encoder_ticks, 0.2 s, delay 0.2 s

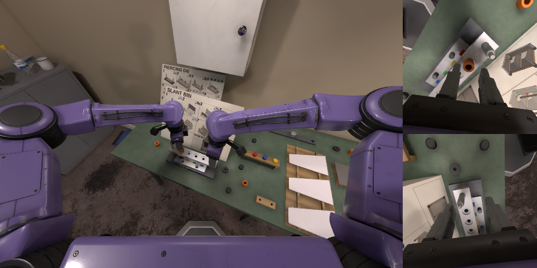R joints 116 28 63 116 -51 -81 35, 401 -57 159, 0 0 -100, -92 38 0, 56. L joints 107 32 63 101 -55 -83 5, 490 104 126, 0 0 -100, 99 13 0, 35. Torso joints 783. Base. Head 0 52. Camera 126 0 672, 62 0 -79, 0 -100 0
3370,2368,2766,3371,1466,1125,2449,56,3263,2409,2768,3194,1427,1100,2109,35,783,0,0,2048,2049,2639

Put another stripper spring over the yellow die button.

3369,2368,2765,3370,1466,1125,2448,56,3279,2508,2775,3171,1460,1040,2010,44,783,0,0,2048,2049,2639
